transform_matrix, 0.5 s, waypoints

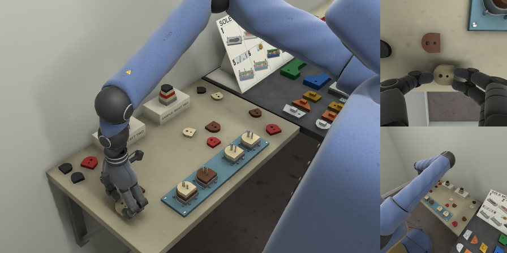R 580 234 26, -1 0 -100, -100 0 1, 37, tips 0 -31 159, 15 28 160, -15 28 161. Base. Camera -119 675 967, 55 -55 -63, -71 -71 1
matrix: -0.002 -1.000 -0.006 0.580 -1.000 0.002 -0.002 0.234 0.002 0.006 -1.000 0.026; gripper: 0.037; thumb: 0.000 -0.031 0.159; index: 0.015 0.028 0.160; middle: -0.015 0.028 0.161
base: 0.000 0.000 0.000

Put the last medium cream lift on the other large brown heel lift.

matrix: 0.021 -1.000 -0.008 0.533 -1.000 -0.021 -0.002 0.092 0.002 0.008 -1.000 0.087; gripper: 0.022; thumb: 0.000 -0.023 0.155; index: 0.015 0.022 0.158; middle: -0.015 0.021 0.158
